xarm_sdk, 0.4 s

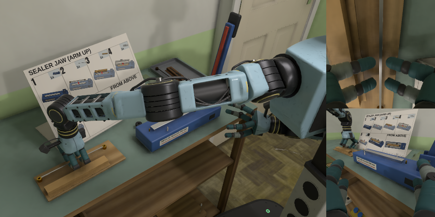R 205 196 93, 56 83 -2, 83 -56 1, 112, tips 19 -66 131, 19 66 131, -19 66 131, -19 -66 131. L 274 728 10, 0 0 -100, 96 28 0, 12, tips 19 14 109, 19 -14 109, -19 -14 109, -19 14 109. Base. Camera -430 750 757, 71 -33 -62, -39 -92 4
right.set_servo_cartesian([205.4, 195.8, 92.6, 159.1, -89.1, 77.0])
right.set_gripper_position(850)
right.move_thumb(18.6, -65.9, 131.1)
right.move_index(18.6, 65.7, 131.2)
right.move_middle(-18.6, 65.7, 131.2)
right.move_ring(-18.6, -65.8, 131.2)
left.set_servo_cartesian([274.5, 728.2, 10.0, -180.0, 0.1, 106.5])
left.set_gripper_position(95)
left.move_thumb(18.6, 14.4, 109.3)
left.move_index(18.6, -14.2, 109.0)
left.move_middle(-18.6, -13.8, 108.9)
left.move_ring(-18.6, 13.9, 109.1)
base.move(0.0, 0.0, 0.0)

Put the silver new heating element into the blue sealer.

right.set_servo_cartesian([205.5, 195.8, 92.5, 153.5, -89.1, 82.7])
right.move_thumb(18.6, -65.8, 131.2)
right.move_ring(-18.6, -65.7, 131.2)
left.set_servo_cartesian([274.7, 728.3, 4.1, -180.0, 0.1, 106.5])
left.set_gripper_position(93)
left.move_thumb(18.6, 13.6, 109.2)
left.move_index(18.6, -14.3, 108.9)
left.move_middle(-18.6, -13.9, 108.9)
left.move_ring(-18.6, 14.0, 109.0)
base.move(-0.1, 0.0, 0.0)
